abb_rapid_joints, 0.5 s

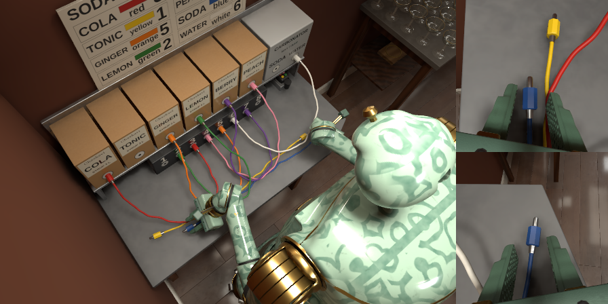R joints -8 14 -15 112 12 -121 128, 321 -348 58, 18 -62 -77, -96 -28 0, 33. L joints -3 4 -21 104 4 -123 133, 338 275 44, 18 62 -76, 96 -27 0, 34. Torso joints 478. Base. Camera 54 369 1212, 33 -27 -90, -61 -79 2
T_ROB_R: MoveAbsJ [-7.8,13.9,-15.1,111.9,11.9,-121.5,128.3], vmax, fine, tool0;
T_ROB_R: g_MoveTo 33.5;
T_ROB_L: MoveAbsJ [-3.2,3.9,-21.3,103.5,3.7,-123.0,132.6], vmax, fine, tool0;
T_ROB_L: g_MoveTo 33.5;
Set_torso [478.4];
Set_base [0.0,0.0,0.0];

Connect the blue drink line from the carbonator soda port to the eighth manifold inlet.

T_ROB_R: MoveAbsJ [-7.1,16.5,-15.2,107.6,11.9,-116.4,128.1], vmax, fine, tool0;
T_ROB_L: MoveAbsJ [-4.0,5.4,-22.7,103.5,4.7,-122.5,133.3], vmax, fine, tool0;
T_ROB_L: g_MoveTo 31.5;
Set_base [0.1,0.0,0.0];
